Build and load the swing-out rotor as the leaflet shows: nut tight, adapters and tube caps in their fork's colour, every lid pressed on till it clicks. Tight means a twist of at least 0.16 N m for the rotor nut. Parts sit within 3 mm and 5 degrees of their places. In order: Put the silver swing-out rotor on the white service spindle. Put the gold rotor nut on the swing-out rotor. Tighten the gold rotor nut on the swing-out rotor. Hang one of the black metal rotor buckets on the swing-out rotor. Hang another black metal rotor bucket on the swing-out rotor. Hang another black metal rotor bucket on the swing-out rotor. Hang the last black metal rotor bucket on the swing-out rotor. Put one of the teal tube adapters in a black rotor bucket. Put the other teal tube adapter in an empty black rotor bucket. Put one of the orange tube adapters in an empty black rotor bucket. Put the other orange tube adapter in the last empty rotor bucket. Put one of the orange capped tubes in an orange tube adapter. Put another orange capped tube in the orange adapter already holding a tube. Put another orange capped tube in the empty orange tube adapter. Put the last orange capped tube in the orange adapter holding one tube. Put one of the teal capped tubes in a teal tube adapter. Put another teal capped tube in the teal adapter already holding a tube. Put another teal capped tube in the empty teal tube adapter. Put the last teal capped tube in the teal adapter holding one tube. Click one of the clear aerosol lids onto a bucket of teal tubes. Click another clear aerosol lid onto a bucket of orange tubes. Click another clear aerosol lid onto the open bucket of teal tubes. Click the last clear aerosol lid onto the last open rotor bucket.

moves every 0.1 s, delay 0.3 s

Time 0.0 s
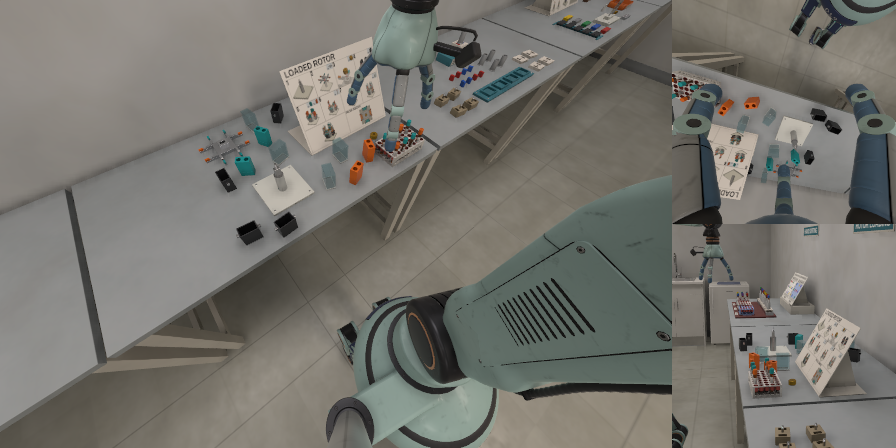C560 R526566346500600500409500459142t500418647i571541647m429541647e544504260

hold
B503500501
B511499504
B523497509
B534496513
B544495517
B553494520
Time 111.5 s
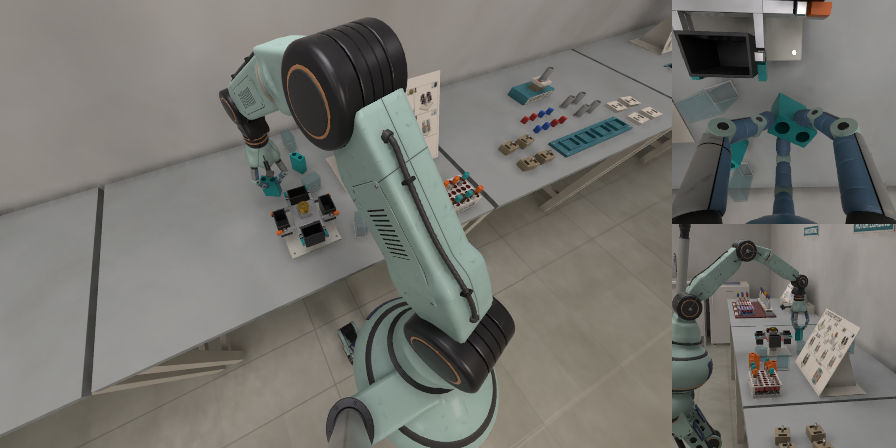C560 R452636369499600501401499510026t500480645i519510646m481510646e503535310

R537478484499479501500
R535492480498483499500
R527502482499486498500
R517507488501489498500
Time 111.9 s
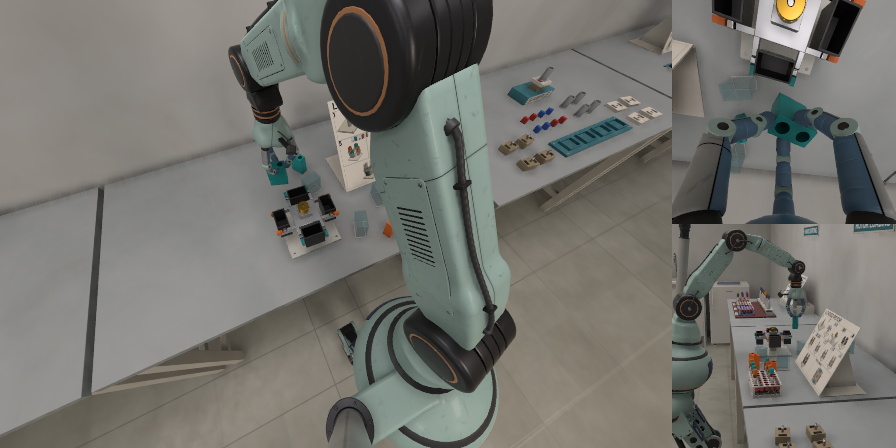C560 R465617364495600499402495479026t500480645i519510646m481510646e517521301

R509506494501493498500
R503503498501496499500i480491490m520491490
R500501499500499499500
hold
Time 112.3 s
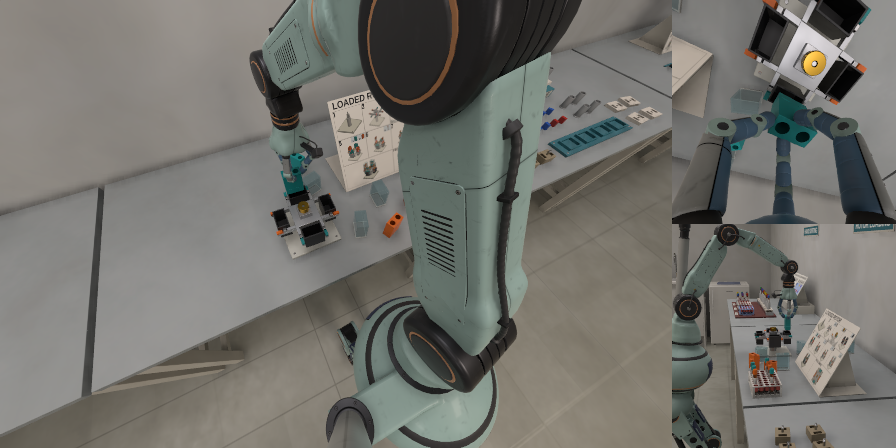C560 R474619359498600499407497463026t500480645i519510646m481510646e521517296

hold
hold
hold
hold
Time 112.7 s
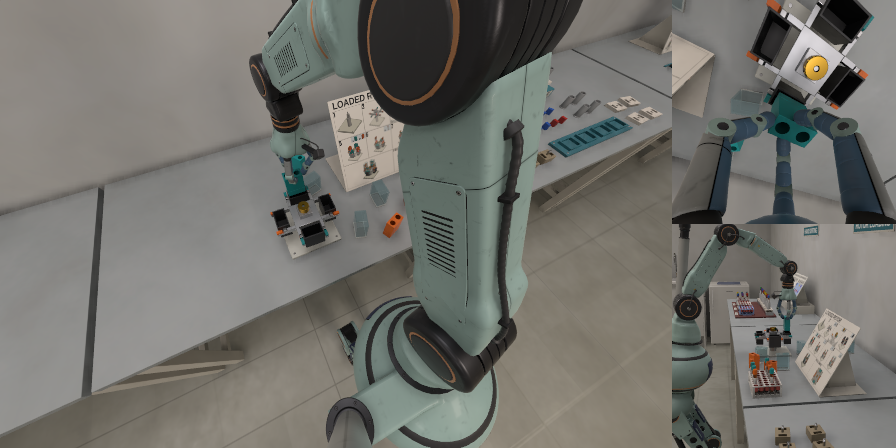C560 R474619358498600499408498462026t500480645i519510646m481510646e521517296

R501500501
R501500502500501500500
R501501502
hold
R501503500t500512494i480492489m520492489
R500504499
R500505499
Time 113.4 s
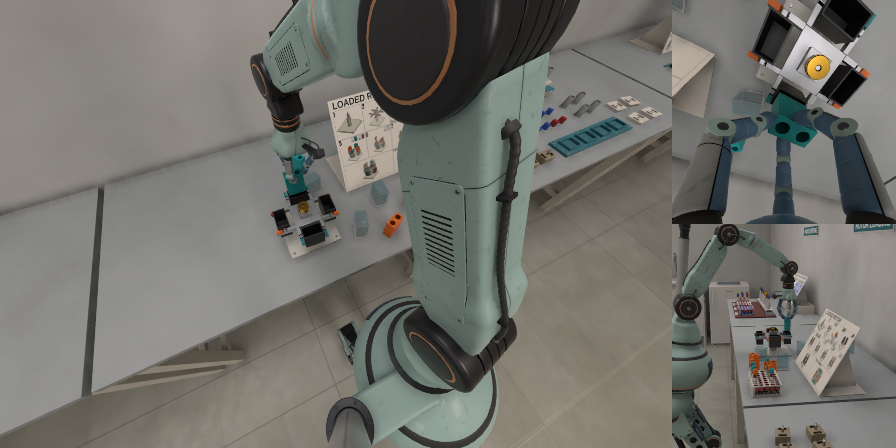C560 R474619359498600499407498463026t500480645i519510646m481510646e521518297

R500506500
R500506500
R500505500
R500505500
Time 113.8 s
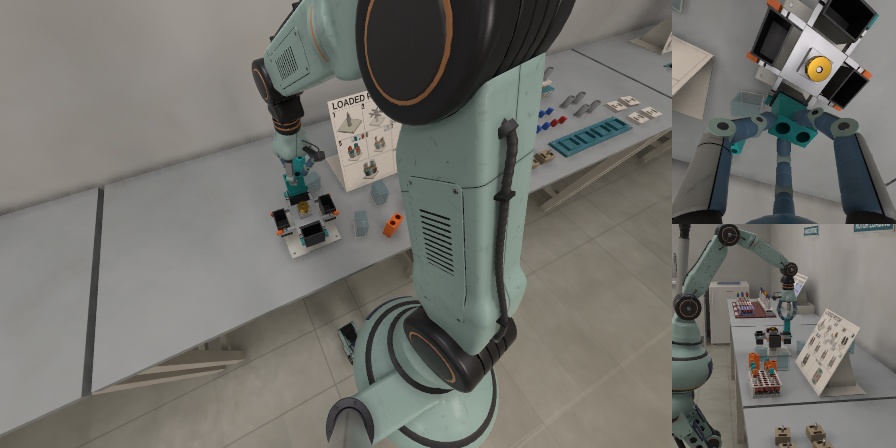C560 R475622359499600499407498463026t500481645i519511646m481511646e520518297

R500505500500500501500
R500505500
R500505500
R500506500
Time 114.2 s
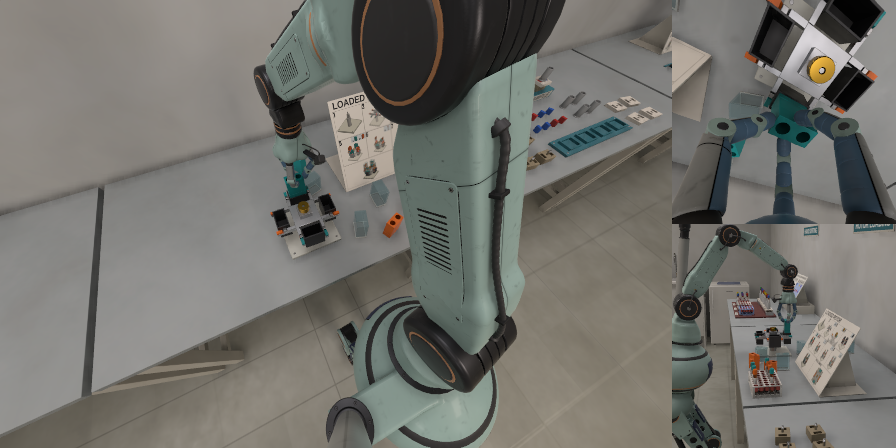C560 R474624359498600499407498463026t500481645i519511646m481511646e520519298

R500506500
R500505500
R500505500t500511495i479492489
R500505500
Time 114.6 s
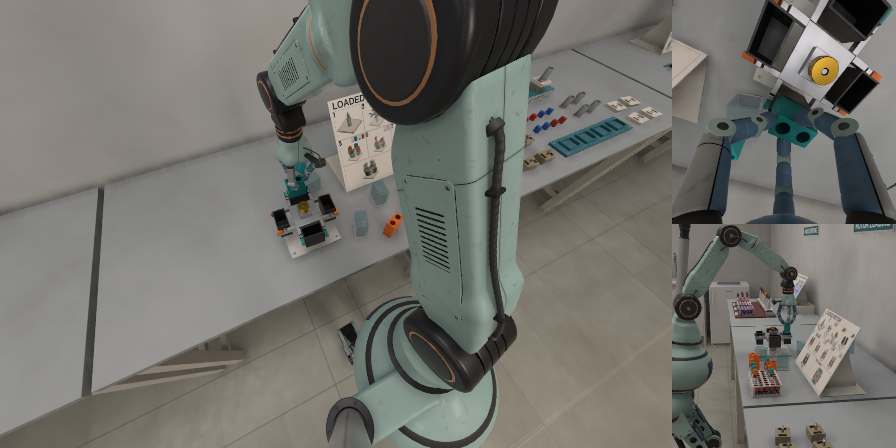C560 R474627359498600499407497463026t500481645i519511646m481511646e520519299

R500506499
R500506499
R500505500
R500505500
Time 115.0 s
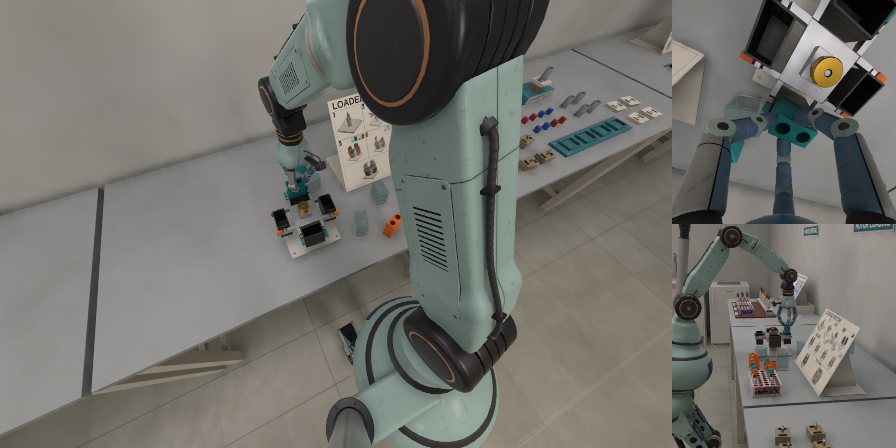C560 R474629359498600499407497463026t500481645i519511646m481511646e519520299

R500506500
R500505500
R500505500
R500506500
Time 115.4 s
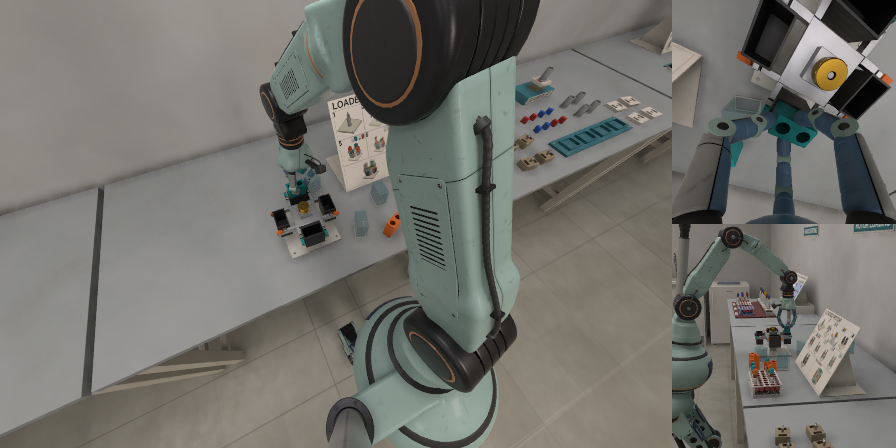C560 R474632359498600499407497463026t500481645i519511646m481511646e518521301

R500506500501500501500
R500505500
R500505499
R500506500i479492489m521492489
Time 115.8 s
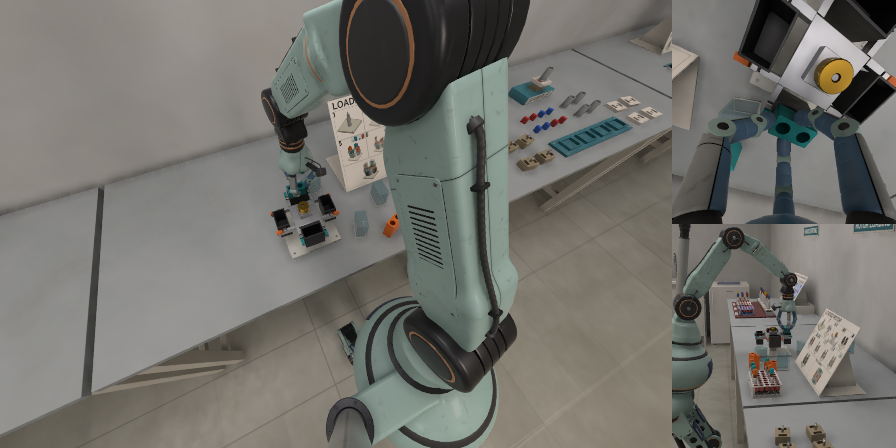C560 R474634359498600499407497463026t500481645i519511646m481511646e518521301

R500504500
hold
hold
R500501500t500507497i486495494m514495494
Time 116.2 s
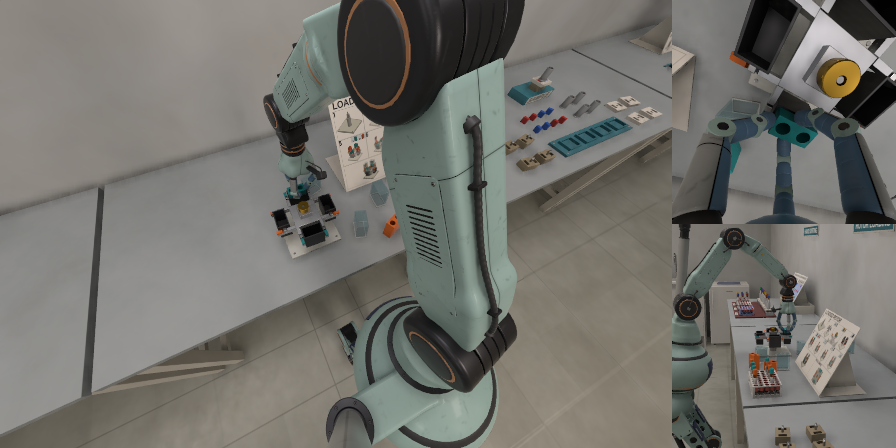C560 R474636359497600500407497463026t500481645i519511646m481511646e517522302

R500500500t500502500i496499499m504499499
R500499500t500498500i501501500m499501500
R500498500t500496500i503501500m497501500
R500496500t500493500i505503500m495503500
R500494501t500491501i507504500m493504500
R500487503500502500500i505503500m495503500
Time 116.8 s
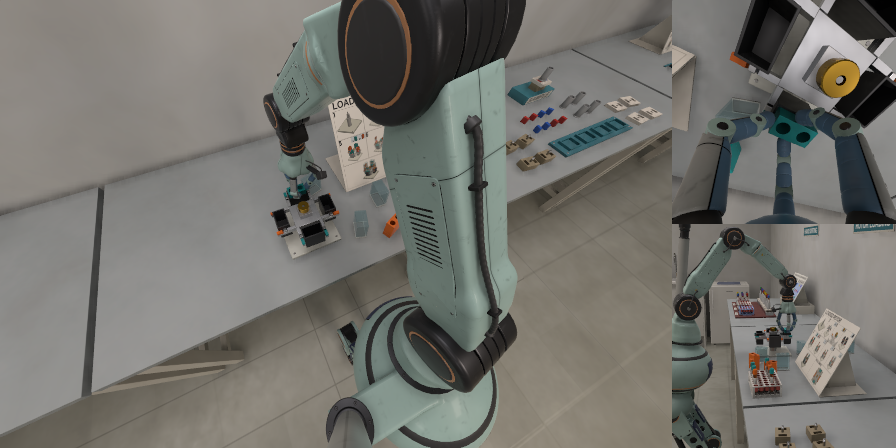C560 R474636358497600499407497463031t500479645i522512646m478512646e518521302

R499480508499506499500t500496501
R496479523499517499500
R494483539500527499500t500499500
R492493552500530499500t500499500
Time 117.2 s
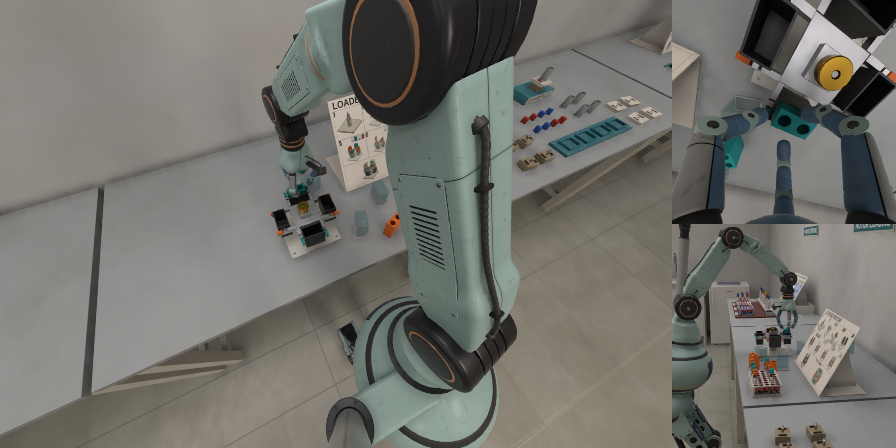C560 R474630360497600499406497467046t500470646i527516646m473515646e518521301

R492504557499530499500
R491515557499531499500
R492522552501530499500
R493526544501528499500
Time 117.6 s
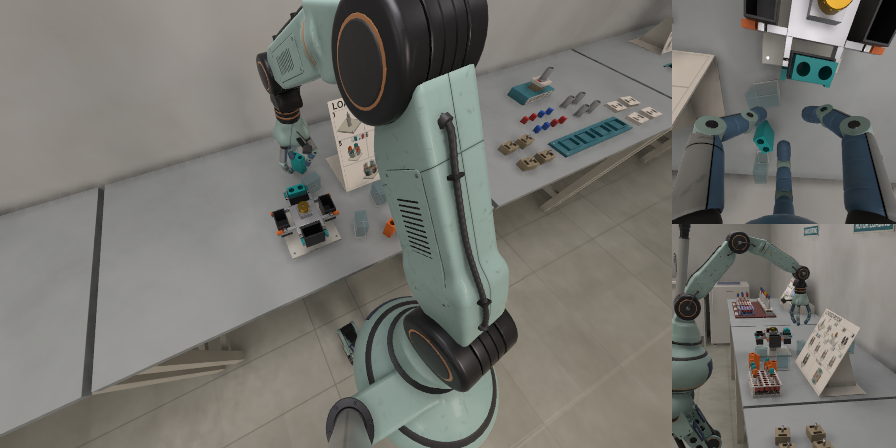C560 R472626381499600499400499509047t500469646i528516646m472516646e514531313

R494527535501525500500
R496524524501519500500
R498517515501512500500
R499508506501506500500
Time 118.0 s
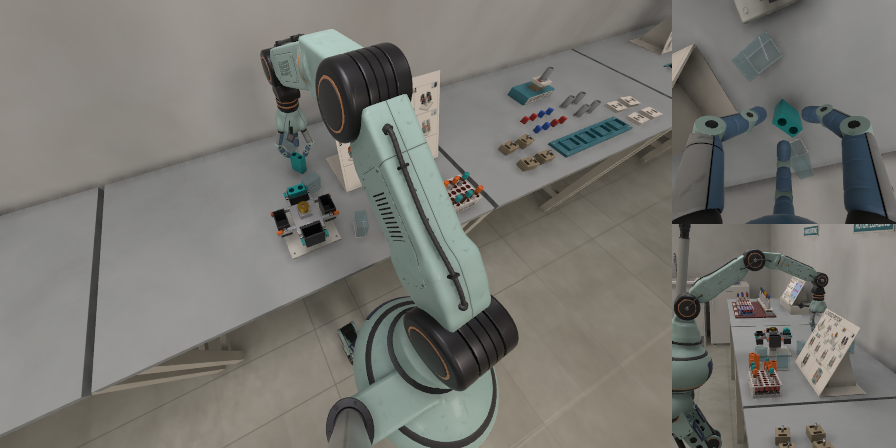C560 R469635399500600499411501545047t500469646i528516646m472516646e510546325

hold
hold
hold
hold
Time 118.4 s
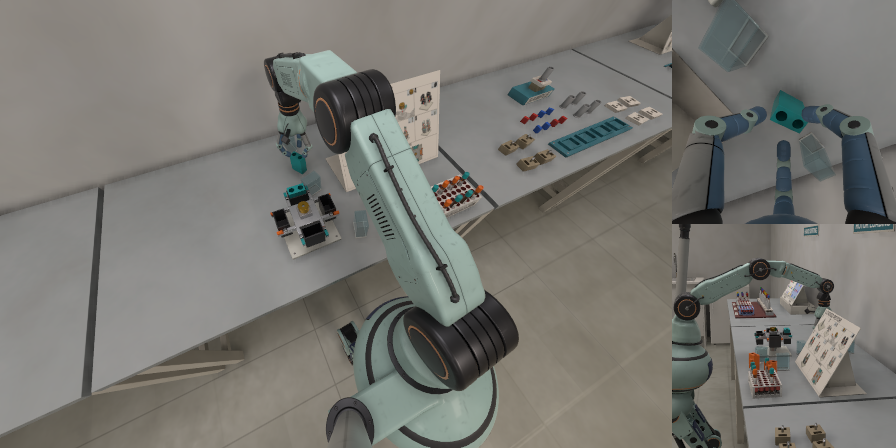C560 R468641404500600499420500559047t500469646i528516646m472516646e508556330

R501507503501499500500
R502514505501498500500
R502517504
R501517501500499500500
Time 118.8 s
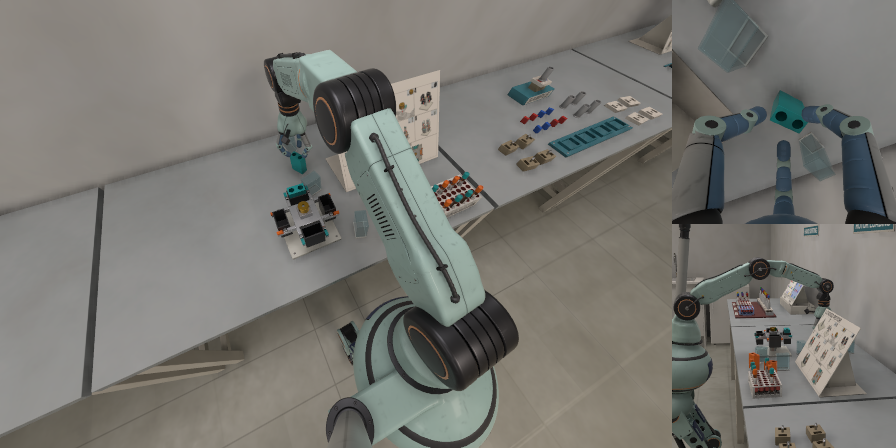C560 R468642405500600500419500559047t500469646i528516646m472516646e508556331

R500513500
R500508500
hold
hold
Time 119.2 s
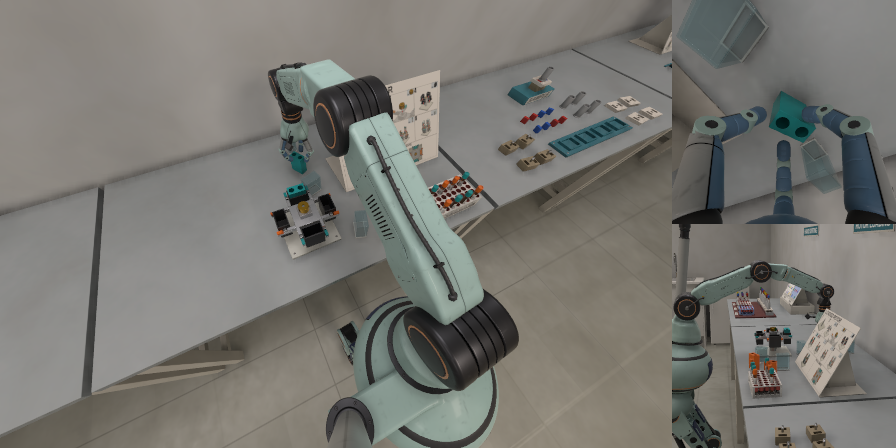C560 R469649406500600500418500557047t500469646i528516646m472516646e507560332

hold
Rt500511500i490495500m510495500
hold
Rt500511500i490494500m510494500
Rt500502499i497498499m503498499
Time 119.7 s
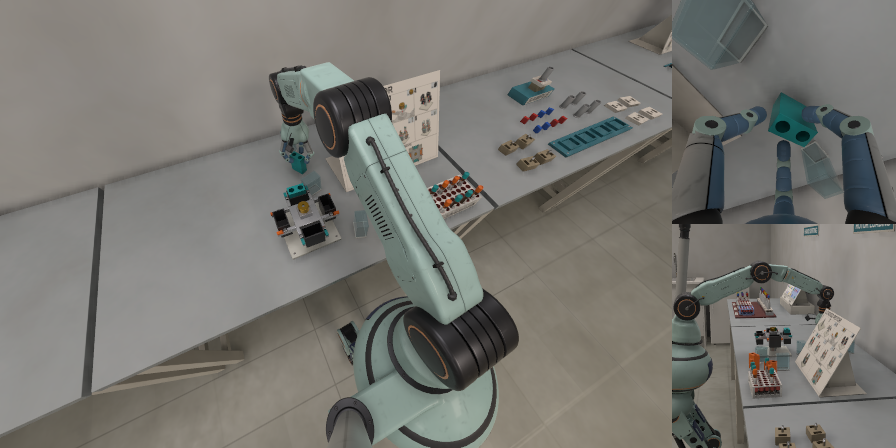C560 R469650406500600500418500557047t500469646i528516646m472516646e507560332

Rt500506497i490495495m510495495
Rt500512493i483491490m517491490
R500494499t500514493i481490489m519490489
R501481497500498500500
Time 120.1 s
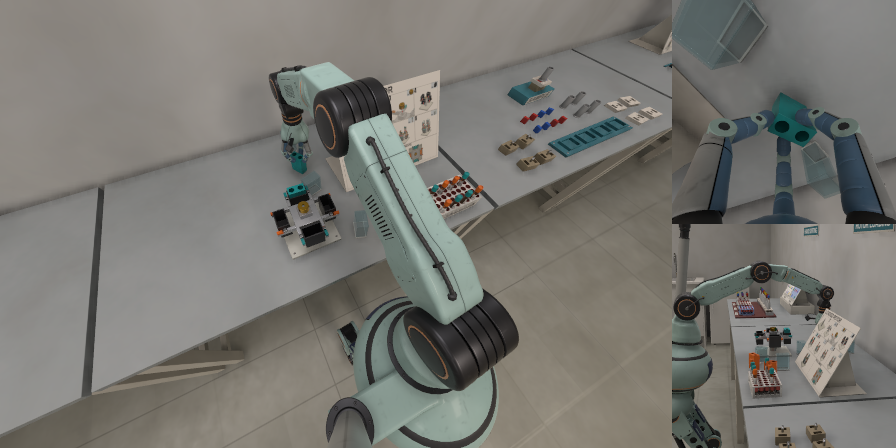C560 R469650406500600500418500557030t500478647i521512647m479511647e507560332

R503469488501494501500
R506460476501489501500
R508454466502484500500
R510453460502480500500
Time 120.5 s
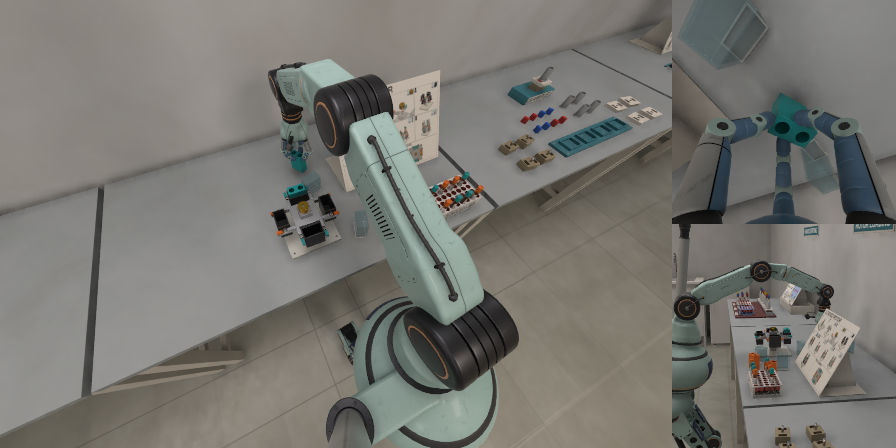C560 R469646405500600500417500556026t500480645i519511646m481510646e508557331

R512456454501479500500
R513460450501479500500
R515466447500480500500
R517472445499482500500
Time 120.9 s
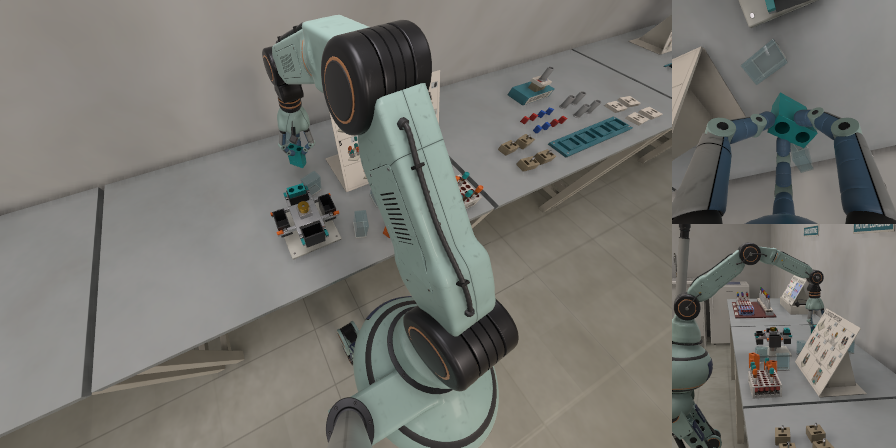C560 R473625389498600504405497533026t500480645i519511645m481510645e515530313

R517479443498483500500
R518486441497485499500
R519493440497486499500m519492491
R518499439497485500500
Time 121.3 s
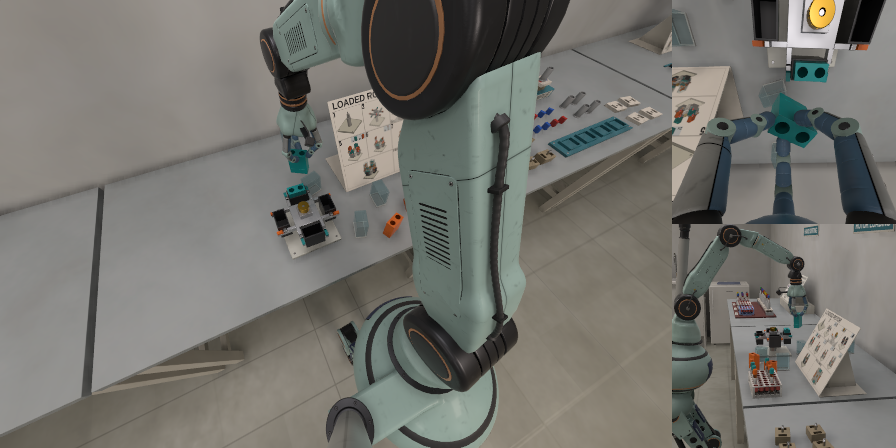C560 R478613369496600505400496507026t500480645i519511645m481510645e523517297

R514508444497484500500
R509519453497483499500
R504523466498485499500
R501521478499489499500
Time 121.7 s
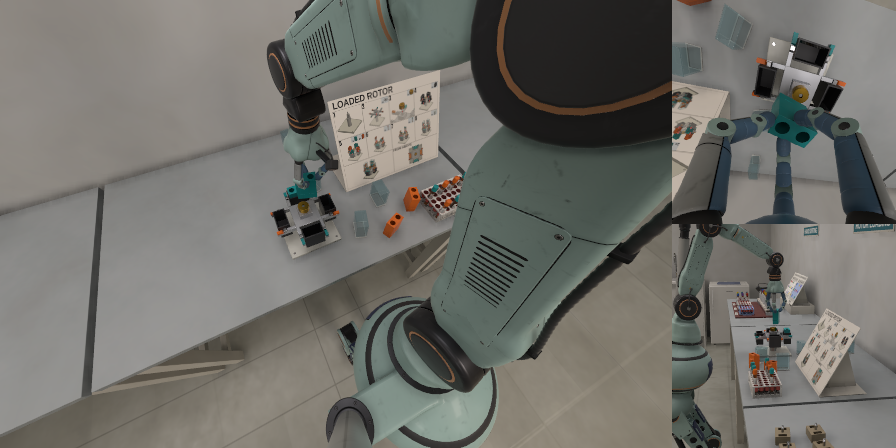C560 R486609342496600501401496484026t500480645i520511646m481511646e534508278

R500513488500494500500
R500505496i481492490m519492490
R500501499
hold
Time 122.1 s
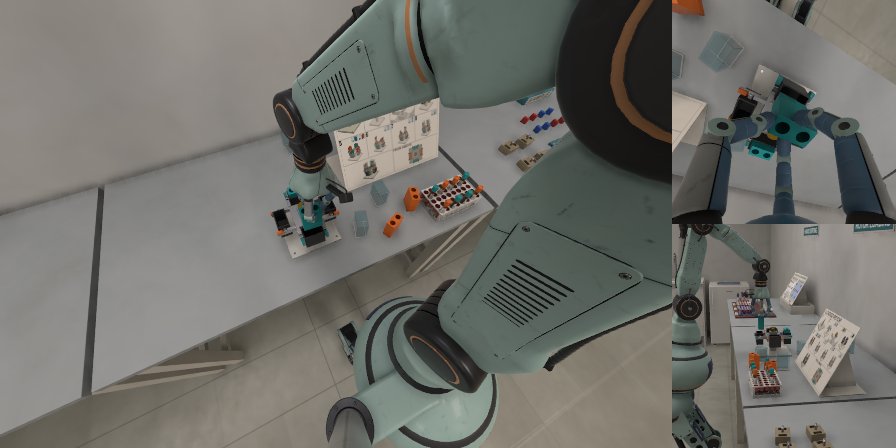C560 R488618326497600499407497463026t500480645i520510646m481511646e537506273

hold
hold
hold
hold
R500500500
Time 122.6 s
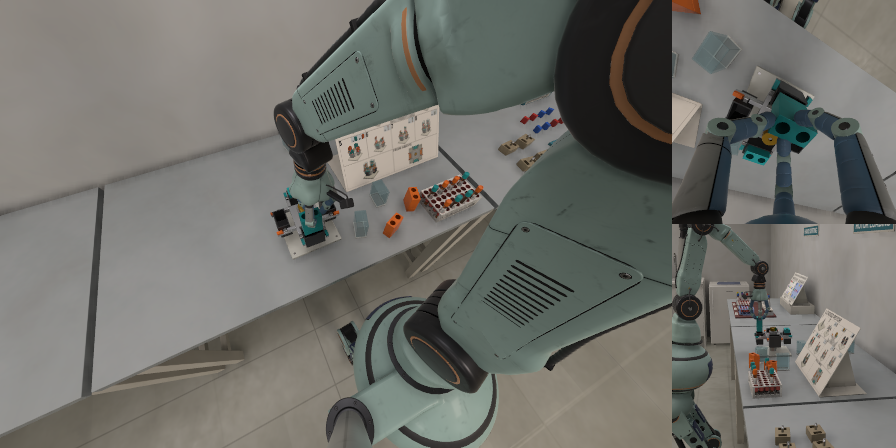C560 R488619325497600499407497462026t500481645i519511646m481511646e537506273

R499502501
R499504501
R500504500
R500505500
R500505500
R500505499
R500506499
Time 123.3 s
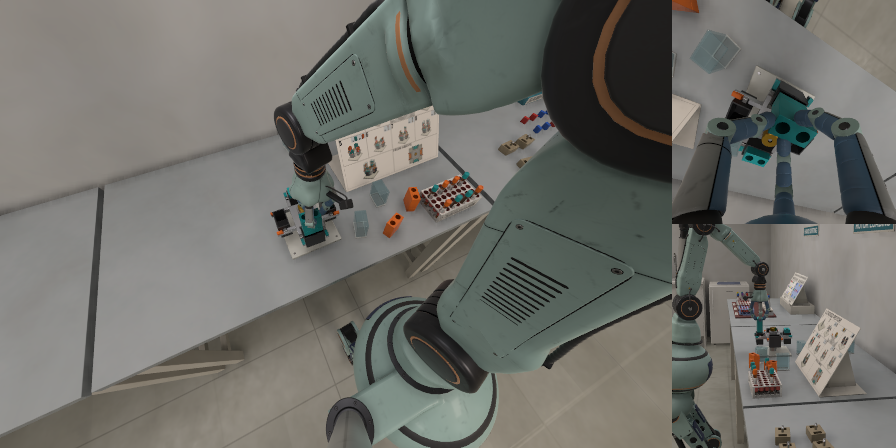C560 R488621325497600499407497462026t500481645i519511646m481511646e536506274

R500506500
R500506500
R500505500t500511495i480493490
R500505500
